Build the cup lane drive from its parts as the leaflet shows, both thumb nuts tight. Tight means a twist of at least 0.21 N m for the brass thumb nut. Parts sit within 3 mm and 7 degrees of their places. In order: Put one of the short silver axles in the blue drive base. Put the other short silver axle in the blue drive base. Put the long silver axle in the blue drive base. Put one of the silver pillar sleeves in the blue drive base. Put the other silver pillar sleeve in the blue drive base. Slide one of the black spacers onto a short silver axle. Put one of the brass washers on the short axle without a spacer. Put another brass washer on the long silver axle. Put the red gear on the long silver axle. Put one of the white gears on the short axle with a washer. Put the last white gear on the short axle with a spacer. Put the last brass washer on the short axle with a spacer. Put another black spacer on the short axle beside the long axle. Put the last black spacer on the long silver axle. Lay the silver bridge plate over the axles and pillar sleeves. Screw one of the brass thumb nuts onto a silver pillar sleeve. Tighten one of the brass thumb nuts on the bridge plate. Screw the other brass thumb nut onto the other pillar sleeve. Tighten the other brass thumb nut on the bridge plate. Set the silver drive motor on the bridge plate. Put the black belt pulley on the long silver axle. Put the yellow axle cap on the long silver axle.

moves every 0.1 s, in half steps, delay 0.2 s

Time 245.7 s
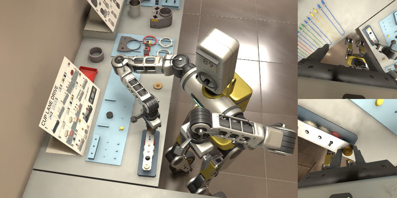C554 R501855460500600500437500578036e465803522 L537757377500600500448500585110e603730375

R500500500500396500500
R500498500500396500500
R500500500500402500500
R500500500500440500500
R500500500500480500500
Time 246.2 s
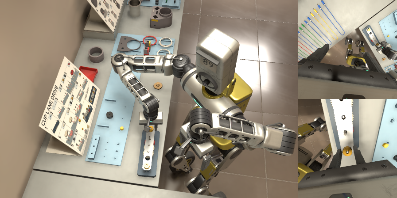C554 R501855460500600500401500489036e464800522 L537757377500600500448500585110e603730375

R500500500500496500500
hold
hold
R500500500500508500464
R500500500500520500500
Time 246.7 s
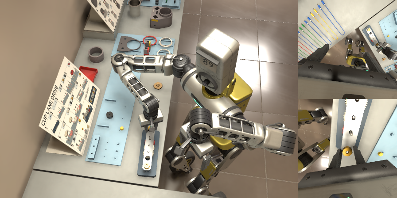C554 R501855460500600500404500471036e464800522 L537757377500600500448500585110e603730375

R498500501500552500500
R500500500500588500500
R500500500500604500500
R500500500500606500500
R500500500500606500500e500500500
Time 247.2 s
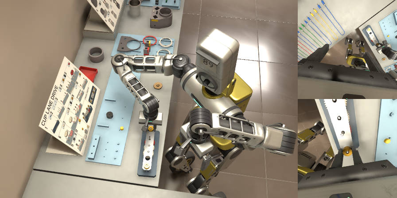C554 R501855460500600500405500530027e465802522 L537757377500600500448500585110e603730375

R500500500500608500500
R500500500500608500500
R500500500500606500500
R502500499500606500500
R502500499500608500500
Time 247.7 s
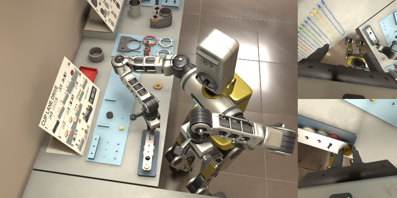C554 R501855460500600500466500594027e465803523 L537757377500600500448500585110e603730375

R501500497500608500500
R501500497500602500500
R501500497500578500500
R501500497500552500500
R501500497500542500500
